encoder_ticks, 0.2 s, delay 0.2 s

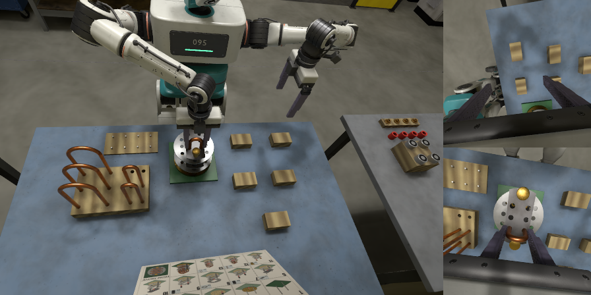R joints 123 10 -116 86 125 -76 62, 457 -19 186, 0 0 -100, -4 100 0, 51. L joints 130 69 -96 119 118 -109 -34, 330 308 281, 0 0 -100, 100 4 0, 128. Torso joints 326. Base. Camera 898 -77 872, -52 18 -84, 11 98 15
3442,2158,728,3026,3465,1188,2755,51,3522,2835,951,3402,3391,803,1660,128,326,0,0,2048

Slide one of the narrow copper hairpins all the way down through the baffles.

3426,2158,722,3036,3449,1205,2759,62,3521,2835,951,3401,3390,803,1660,128,326,0,0,2048
